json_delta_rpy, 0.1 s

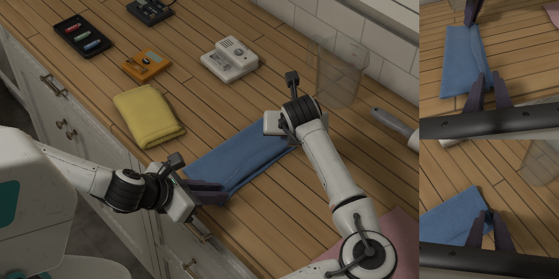R 603 -416 34, 56 2 -83, 2 -100 -1, 18. L 427 -264 33, 48 -60 -64, -78 -63 0, 18. Camera -299 -338 1033, 66 8 -75, 8 -100 -3

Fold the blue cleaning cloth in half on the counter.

{"right": {"position": {"x": -6.0, "y": -6.1, "z": 5.3}}, "left": {"position": {"x": -5.9, "y": -5.8, "z": 5.7}}}
